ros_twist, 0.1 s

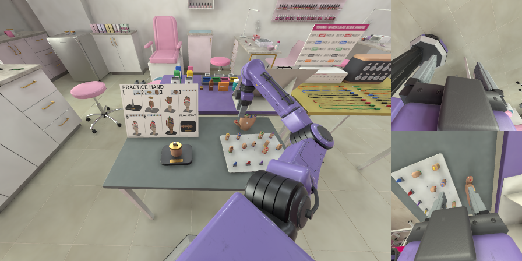R 375 -610 165, 0 1 -100, 69 -72 -1, 55. L 299 439 158, 0 0 -100, 99 12 0, 94. Head -42 45. Camera 111 -54 589, 53 -47 -71, -67 -74 0

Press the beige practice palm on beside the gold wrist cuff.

right_twist: {linear: {x: -0.041, y: -0.147, z: -0.036}, angular: {x: 0.00, y: 0.01, z: -0.04}}
right_gripper: {position: 0.055}
left_twist: {linear: {x: 0.000, y: 0.000, z: 0.000}, angular: {x: 0.00, y: 0.00, z: 0.00}}
left_gripper: {position: 0.094}
head: {pan: 0.00, tilt: 0.00}
